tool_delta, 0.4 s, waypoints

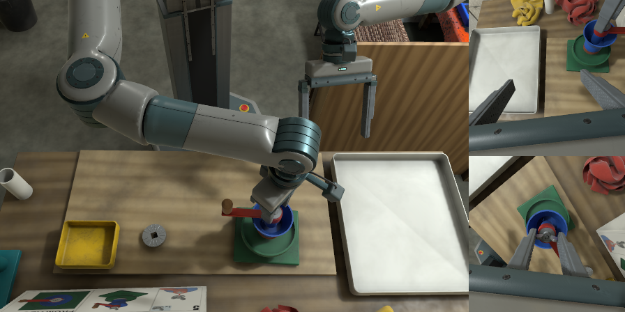R 103 756 299, 0 100 0, -68 0 -73, 41. L 242 724 464, 9 80 -59, -99 0 -14, 128. Base. Camera 958, 2 87 49, 100 -2 0

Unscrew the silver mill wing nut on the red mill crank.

R496501500500500500511 L500500500 B500500500
